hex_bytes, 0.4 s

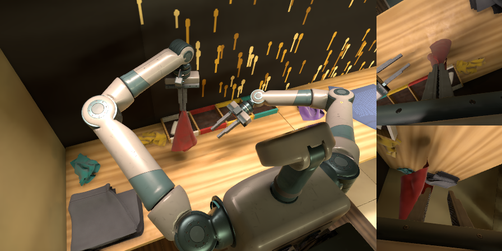R 131 863 757, -77 47 -42, 52 10 -85, 40. L -28 679 738, 0 100 0, -100 0 -5, 2. Base. Camera 1097, -1 73 68, 100 1 0

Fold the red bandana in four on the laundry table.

7B77FA8A085A6F6906AF37F37EB8077FE80498DFFF800800800
